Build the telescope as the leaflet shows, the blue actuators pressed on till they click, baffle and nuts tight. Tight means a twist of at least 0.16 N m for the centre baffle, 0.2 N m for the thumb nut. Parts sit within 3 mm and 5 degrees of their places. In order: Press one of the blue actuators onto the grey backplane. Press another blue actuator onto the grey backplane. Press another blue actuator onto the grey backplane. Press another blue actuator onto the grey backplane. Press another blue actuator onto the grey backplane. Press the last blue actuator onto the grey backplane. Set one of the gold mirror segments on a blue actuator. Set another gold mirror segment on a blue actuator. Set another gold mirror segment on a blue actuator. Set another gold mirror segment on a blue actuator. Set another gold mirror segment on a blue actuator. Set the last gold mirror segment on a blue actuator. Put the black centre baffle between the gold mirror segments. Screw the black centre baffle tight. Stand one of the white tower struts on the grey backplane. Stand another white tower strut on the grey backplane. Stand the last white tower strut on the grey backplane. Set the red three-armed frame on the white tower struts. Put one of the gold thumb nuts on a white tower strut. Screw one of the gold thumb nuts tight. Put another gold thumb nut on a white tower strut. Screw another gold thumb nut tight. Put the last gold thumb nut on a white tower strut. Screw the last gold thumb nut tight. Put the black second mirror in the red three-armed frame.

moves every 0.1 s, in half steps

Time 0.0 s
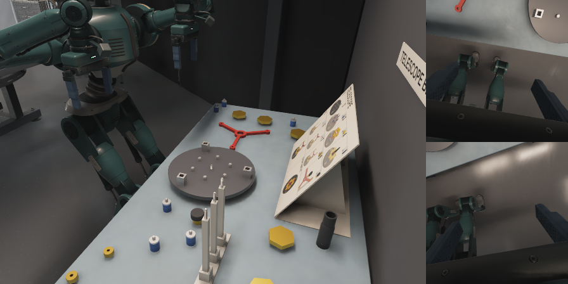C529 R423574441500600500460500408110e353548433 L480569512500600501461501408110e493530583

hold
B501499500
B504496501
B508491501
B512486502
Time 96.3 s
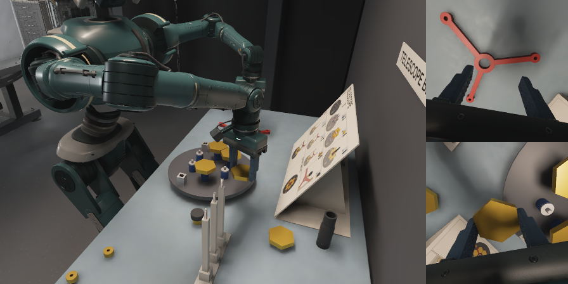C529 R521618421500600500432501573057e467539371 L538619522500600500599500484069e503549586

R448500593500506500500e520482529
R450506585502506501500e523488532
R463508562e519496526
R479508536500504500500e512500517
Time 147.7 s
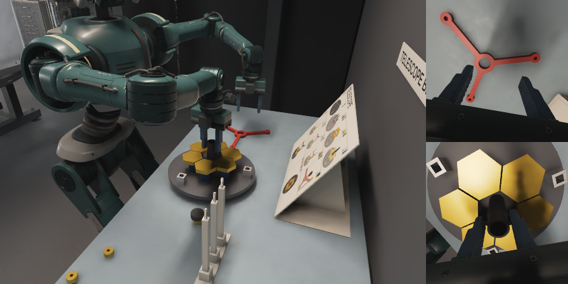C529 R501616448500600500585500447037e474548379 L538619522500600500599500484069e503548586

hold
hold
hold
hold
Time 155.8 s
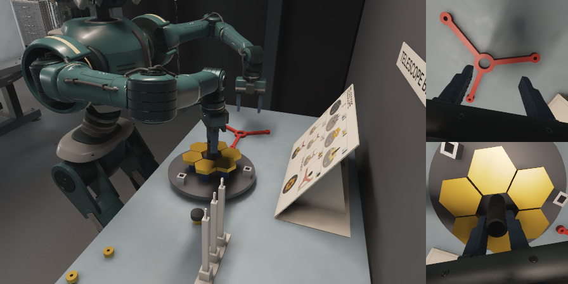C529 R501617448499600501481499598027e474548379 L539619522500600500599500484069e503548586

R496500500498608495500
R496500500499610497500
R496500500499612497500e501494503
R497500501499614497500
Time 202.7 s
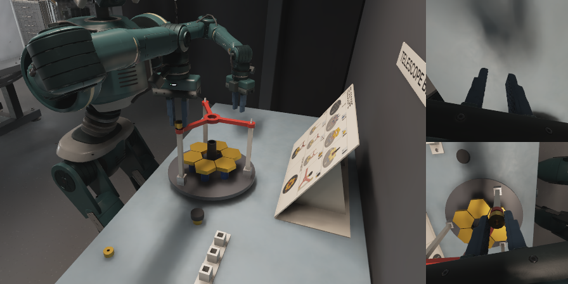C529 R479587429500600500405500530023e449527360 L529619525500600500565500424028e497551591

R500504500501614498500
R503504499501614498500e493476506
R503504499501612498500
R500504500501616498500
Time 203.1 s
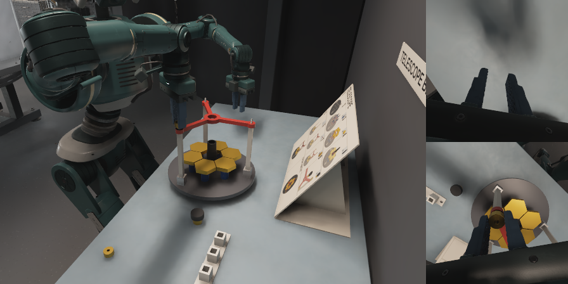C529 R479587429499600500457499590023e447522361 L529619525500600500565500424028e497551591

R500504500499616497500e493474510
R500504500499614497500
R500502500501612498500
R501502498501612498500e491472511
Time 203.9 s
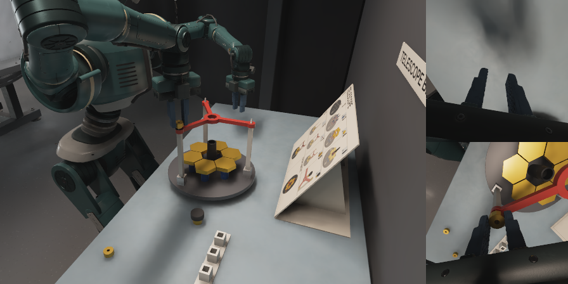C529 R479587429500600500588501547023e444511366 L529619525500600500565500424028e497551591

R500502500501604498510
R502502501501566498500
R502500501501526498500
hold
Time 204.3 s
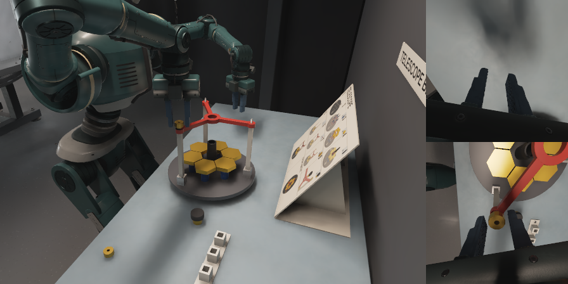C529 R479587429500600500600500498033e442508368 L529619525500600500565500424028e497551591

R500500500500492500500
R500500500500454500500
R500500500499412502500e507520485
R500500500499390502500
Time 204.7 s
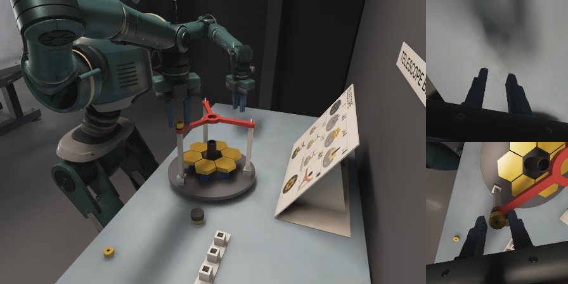C529 R479587429500600500596500530033e443510366 L529619525500600500565500424028e497551591

R500500500499388502500
R500500500499388502500
R501500498497388501500e508524488
R500500500497386501500
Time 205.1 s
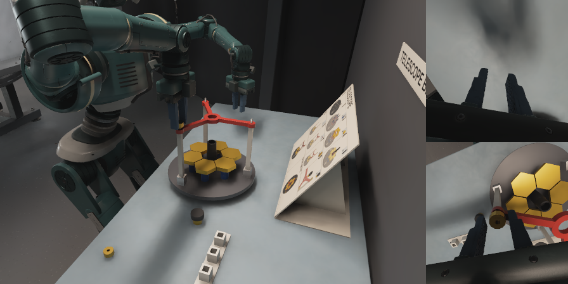C529 R479587429500600500534500594033e445516363 L529619525500600500565500424028e497551591

R500500500499386502500
R500500500499386502500e507524490
R500502500499388502500
R500500500499388502500
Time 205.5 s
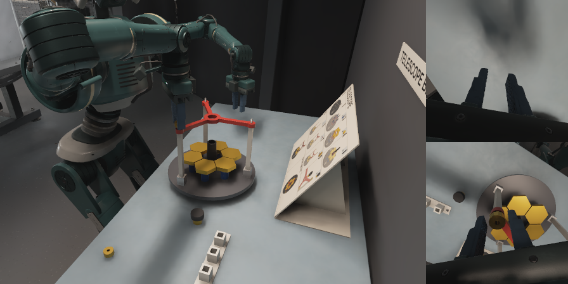C529 R479587429500600500463500593033e447521362 L529619525500600500565500424028e497551591

R500500500499388502500e507520494
R500500500499386502500
R500500500499386502500
R500502500499386502500
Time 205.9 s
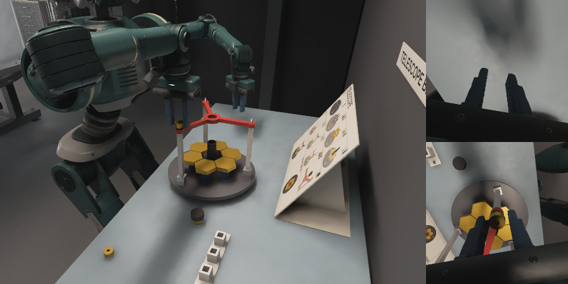C529 R479587429500600500404500527033e449526360 L529619525500600500565500424028e497551591

R500500500499386502500e506518496
R500500500499386502500
R502500501499386502500
R500500500499388502500e505518498
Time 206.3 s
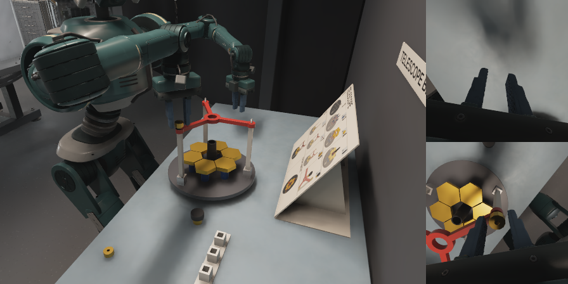C529 R480587429500600500415500448033e450531359 L529619525500600500565500424028e497551591

R500500500497386501500
R500500500497386501500
R500500500499386502500e505518498
R500500500499386502500
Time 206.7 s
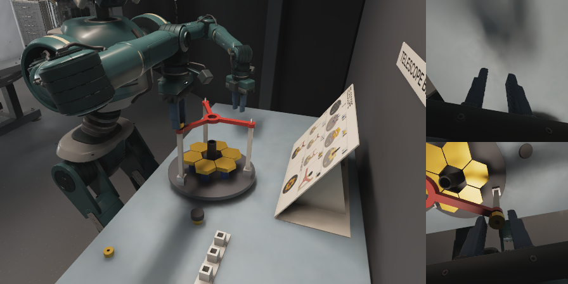C529 R480587429500600500470500405033e451535359 L529619525500600500565500424028e497551591

R500500500499386502500
R499500502499388502500e505516498
R500500500499386502500
R500500500497386501500
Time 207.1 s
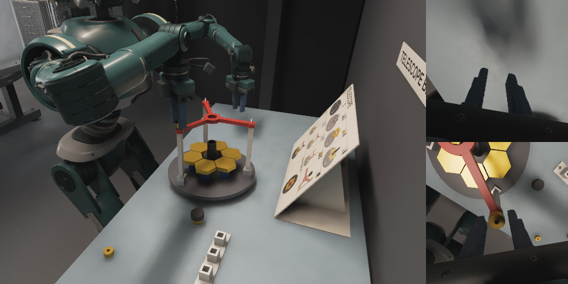C529 R479587429500600500558500419033e452538359 L529619525500600500565500424028e497551591

R500502500497394501500
R500500500499432502500
R500500500500474500500
R500500500500496500500
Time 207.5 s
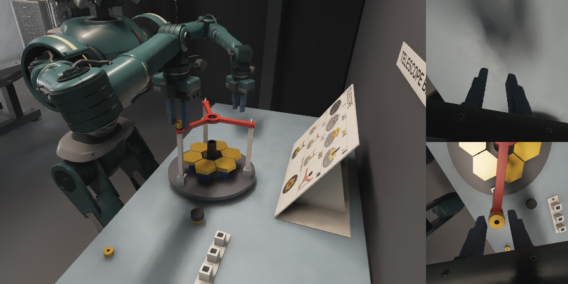C529 R479587429500600500586500449033e453541359 L529619525500600500565500424028e497551591

R500500500500500500467
hold
hold
hold
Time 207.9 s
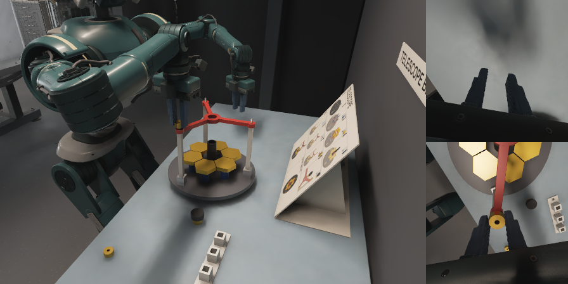C529 R479587429500600500586500449023e453541359 L529619525500600500565500424028e497551591

hold
hold
R500500500500546500500e497486501
R500500500501592498500
R500500500501612498500
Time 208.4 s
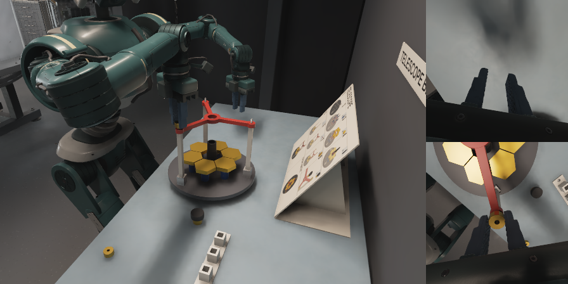C529 R479587429500600500558500418023e453539359 L529619525500600500565500424028e497551591

R500500500501614498500e495480502
R500500500501614498500
R500500500502614496500
R501500498502612496500e491480500
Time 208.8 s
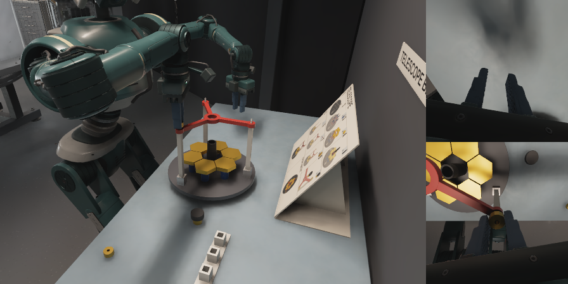C529 R479587429500600500479500402023e452536359 L529619525500600500565500424028e497551591

R501500498501612498500
R500500500501614498500
R500500500501614498500e494478504
R500500500501612498500
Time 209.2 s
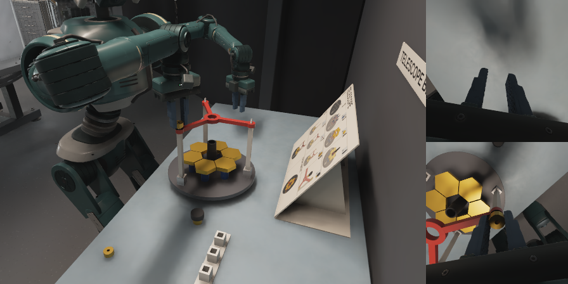C529 R479587429499600500420499440023e450531359 L529619525500600500565500424028e497551591

R502500501502614496500
R502500501502614496500e492480503
R500500500502614496500
R500500500502614496500e489476504
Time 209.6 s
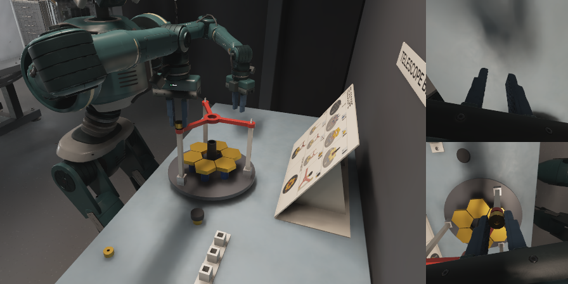C529 R479587429499600500402499518023e449527360 L529619525500600500565500424028e497551591

R501500498502612496500
R503500499502614496500e490474507
R503500499499614497500
R502500501499614497500
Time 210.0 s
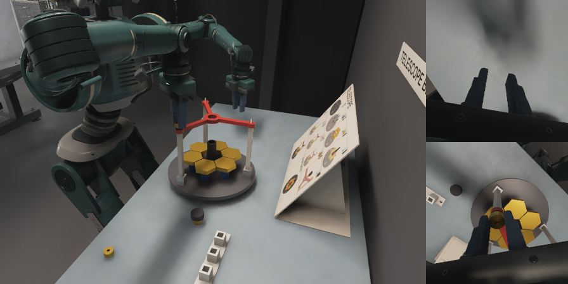C529 R479587429499600500455499589023e447522361 L529619525500600500565500424028e497551591

R500500500499612497500e492476507
R501500498499614497500
R501500498501614498500e489472510
R501500498501614498500
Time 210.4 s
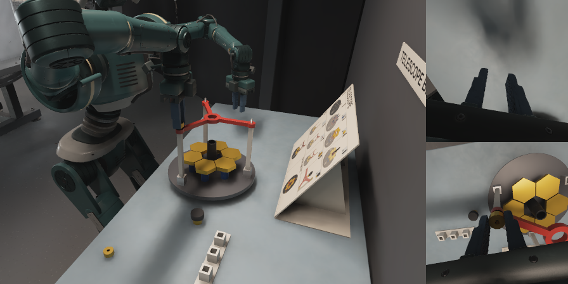C529 R480587429499600500535500594023e446518363 L529619525500600500565500424028e497551591

R500500500499614497500
R500500500501614498500e491470516
R500498500501612498500
R500498500501612498500
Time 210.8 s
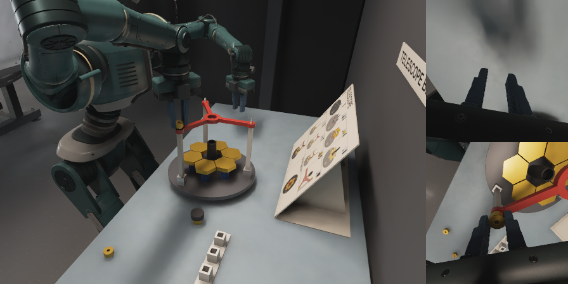C529 R479587429499600500592501538023e444511366 L529619525500600500565500424028e497551591

R500498500501606498510
R502498501501568498500
R500500500501526498500
R500500500
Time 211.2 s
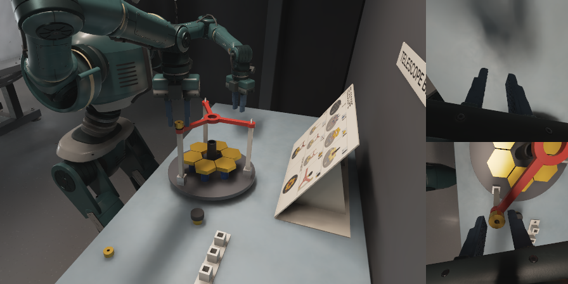C529 R479587429500600500600500498033e442508367 L529619525500600500565500424028e497551591

R500500500500492500500
R500500500500454500500
R500500500499412502500e507520490
R500502500499392502500
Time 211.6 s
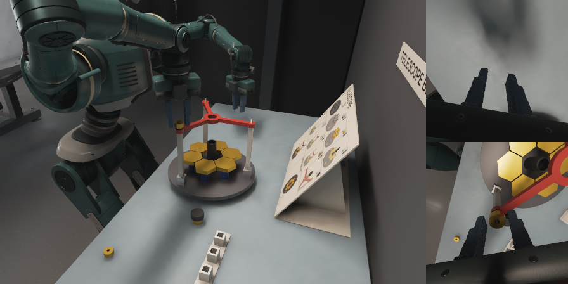C529 R479587429500600500592500539033e443511366 L529619525500600500565500424028e497551591

R500500500497386501500
R500500500497388501500
R500500500499388502500e509524489
R500502500499386502500
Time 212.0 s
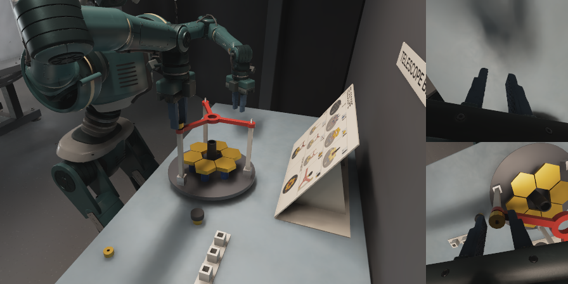C529 R479587429500600500534500594033e445516363 L529619525500600500565500424028e497551591

R500502500499386502500
R500500500499386502500
R500500500499388502500e506520492
R500500500500386500500
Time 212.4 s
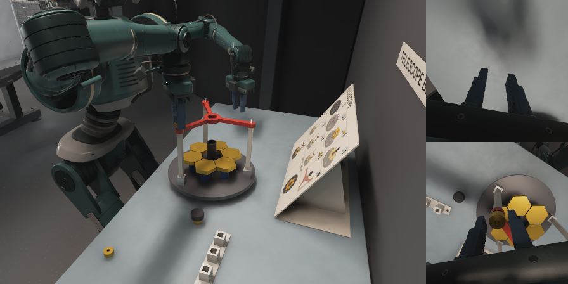C529 R479587429500600500454500589033e447522361 L529619525500600500565500424028e497551591

R500500500499388502500
R500500500499386502500
R502500501497386501500e507518494
R500500500497386501500
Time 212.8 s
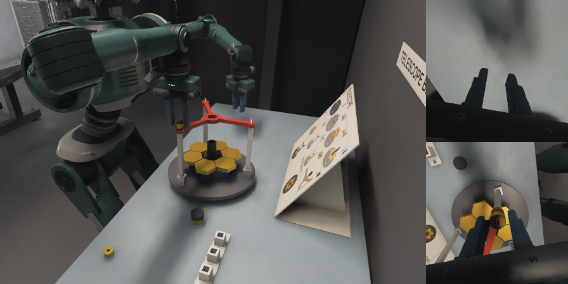C529 R480587429500600500404500527033e449526360 L529619525500600500565500424028e497551591

R500500500499386502500
R500500500499388502500e504520495
R500502500499388502500
R500502500499386502500
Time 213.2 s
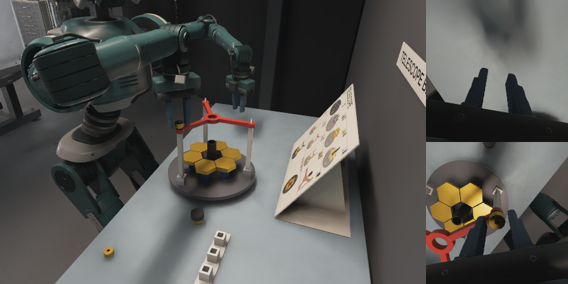C529 R479587429500600500415500448033e450531359 L529619525500600500565500424028e497551591

R500500500499386502500e505516498
R500500500499386502500
R500500500497386501500
R500500500497386501500
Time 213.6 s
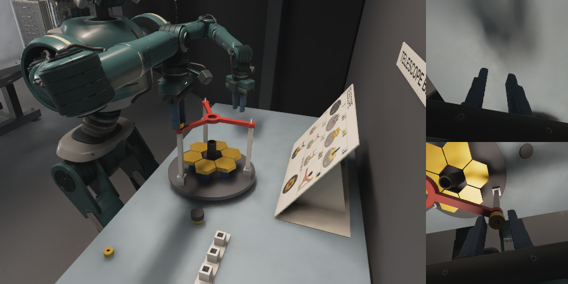C529 R480587429500600500481500402033e451535359 L529619525500600500565500424028e497551591

R500500500497386501500e506514501
R500500500499388502500
R500500500498386504500
R500500500498386504500
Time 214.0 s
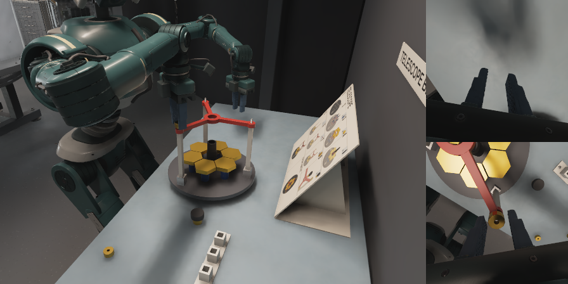C529 R479587429500600500559500419033e452539359 L529619525500600500565500424028e497551591

R500500500499394502500e503512499
R500500500500434500500
R500500500498474499500
hold
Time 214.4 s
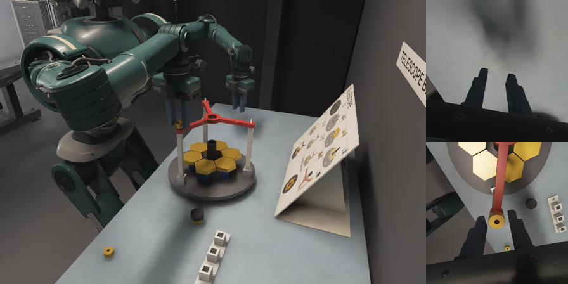C529 R479587429500600500586500449033e453541359 L529619525500600500565500424028e497551591

R500500500500500500467
hold
hold
hold
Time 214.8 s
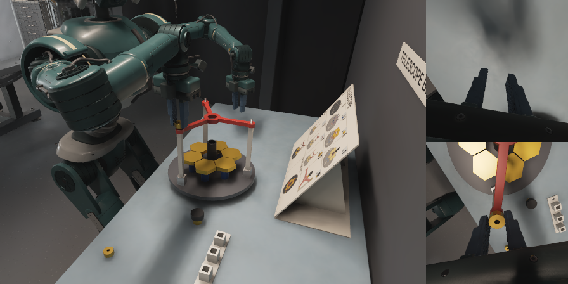C529 R479587429500600500586500449022e453540359 L529619525500600500565500424028e497551591

hold
hold
R500502500501546498500
R500502500501592498500
R500502500501612498500e494480499
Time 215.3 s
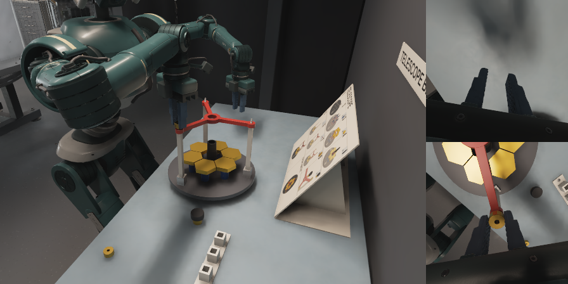C529 R479587429500600500557500418022e453540359 L529619525500600500565500424028e497551591

R502500501501614498500
R500500500502612496500
R500500500502614496500e492482498
R501500498502614496500
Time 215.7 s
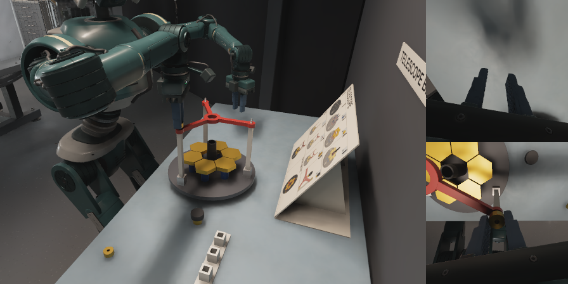C529 R479587429500600500479500402022e452536359 L529619525500600500565500424028e497551591

R503500499501612498500
R500500500501614498500e494478504
R500500500501614498500
R500500500502614496500
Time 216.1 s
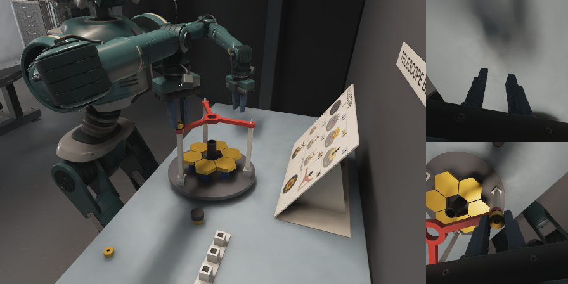C529 R479587429499600500420499440022e450532359 L529619525500600500565500424028e497551591

R502500501502614496500e494480504
R502500501502614496500
R502500501502614496500e491476505
R501500498502614496500
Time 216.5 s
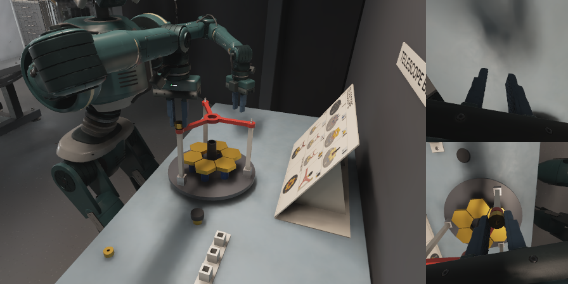C529 R479587429499600500404499528022e449527360 L529619525500600500565500424028e497551591

R501500498502612496500
R501500498502614496500e489478504
R500500500499614497500
R502500501499612497500
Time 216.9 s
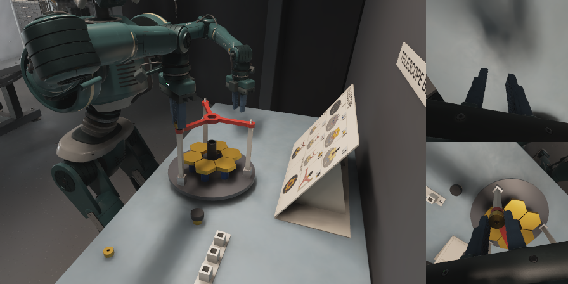C529 R479587429499600500455500589022e447523361 L529619525500600500565500424028e497551591

R502500501499614497500e492472507
R501500498501614498500
R501500498501614498500
R500500500501614498500e491472511
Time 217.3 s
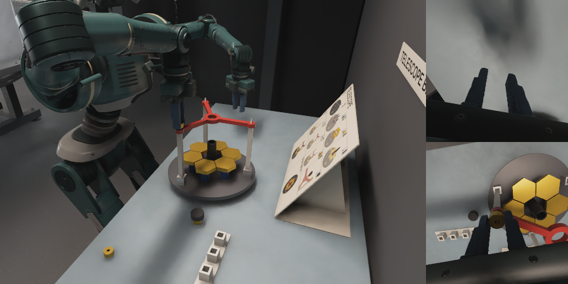C529 R479587429499600500536500593022e446519362 L529619525500600500565500424028e497551591

R500500500499614497500
R500500500499612497500
R500500500501614498500e489470515
R500500500501616498500
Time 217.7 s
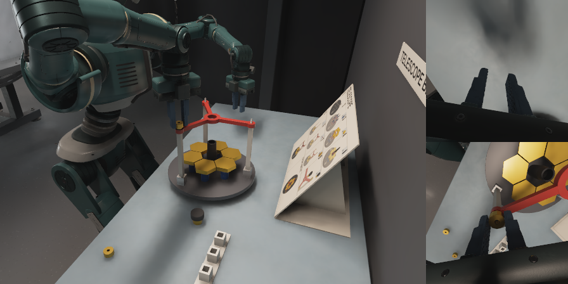C529 R479587429499600500593501537022e444512365 L529619525500600500565500424028e497551591

R500500500501606498511
R502500501501566498500
R501500498501526498500
R500500500
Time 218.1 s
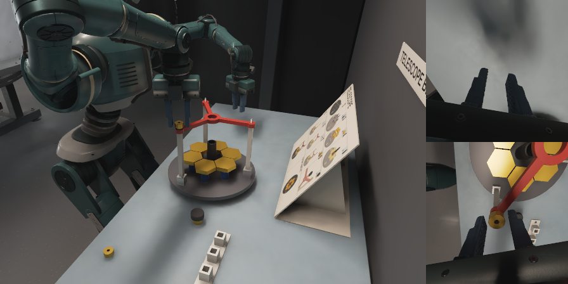C529 R479587429500600500600500498033e443509367 L529619525500600500565500424028e497551591

R500498500500492500500
R500498500500454500500
R500500500500412500500
R500502500497390501500e510524487
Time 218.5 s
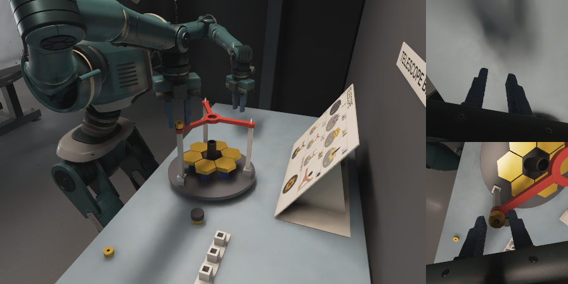C529 R479587429500600500592500539033e443512365 L529619525500600500565500424028e497551591

R500502500497388501500
R500500500497388501500
R500500500499386502500
R500500500499386502500e509522491
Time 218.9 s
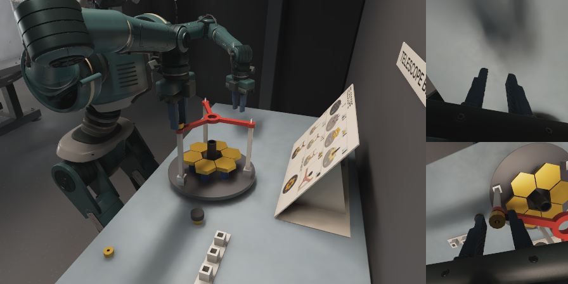C529 R479587429500600500534500594033e445517363 L529619525500600500565500424028e497551591

R500500500499388502500
R500500500499386502500
R500502500499388502500
R500500500499386502500e507520494
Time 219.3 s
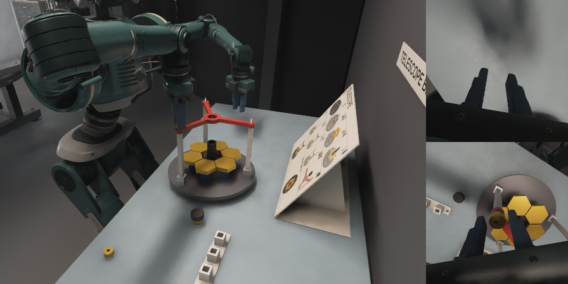C529 R479587429500600500464500593033e447522361 L529619525500600500565500424028e497551591

R500500500497386501500
R500500500497388501500
R500500500499388502500
R500500500499386502500e504520495
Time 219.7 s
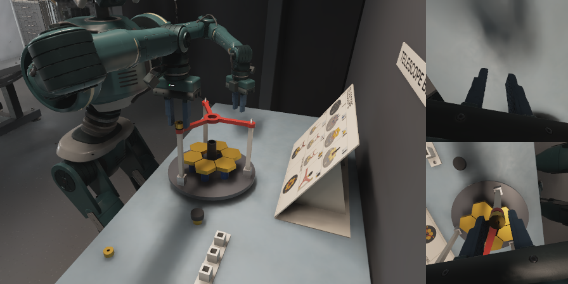C529 R479587429500600500404500527033e449527360 L529619525500600500565500424028e497551591

R500502500499386502500
R500502500499388502500
R502500501499386502500e506518496
R500500500499386502500
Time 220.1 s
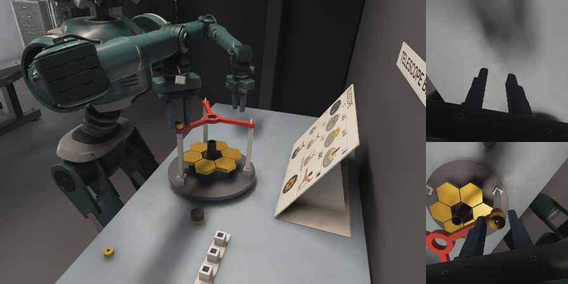C529 R480587429500600500415500448033e450531359 L529619525500600500565500424028e497551591

R500500500499386502500
R500500500499386502500
R500500500497386501500e506514501
R500500500497386501500
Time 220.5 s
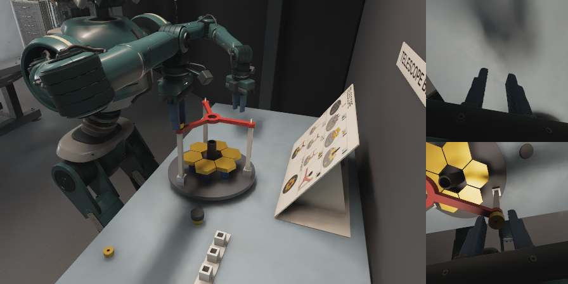C529 R479587429500600500481500402033e451535359 L529619525500600500565500424028e497551591

R500500500497388501500
R500500500499388502500e504514500
R500502500498386504500
R500500500499386502500
